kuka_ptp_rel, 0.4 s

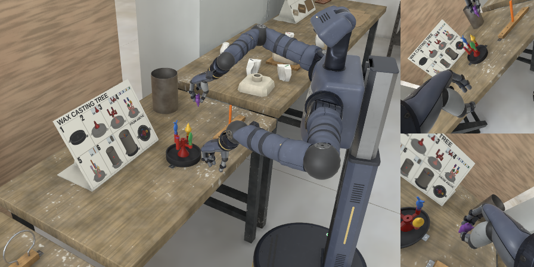R joints 100 30 -95 106 -122 88 -87, 570 -86 1005, 5 0 -100, 97 -25 5, 12, tips 15 32 124, 25 60 125, 6 58 125, -10 43 56, -22 42 51. L joints 11 101 -17 132 90 -42 7, 405 301 963, 1 0 -100, -82 57 -1, 30, tips 15 -24 124, 24 -69 126, 6 -70 125, -10 -41 66, -21 -39 60. Torso joints 657. Base. Camera 160 1525 1887, 20 -82 -54, -97 -24 0

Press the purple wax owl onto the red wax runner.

R: PTP_REL {A1 -0.03, A2 -10.90, A3 0.60, A4 -9.04, A5 -0.30, A6 0.48, A7 0.82}
R: GRIP(0.6)
L: GRIP(30.3)
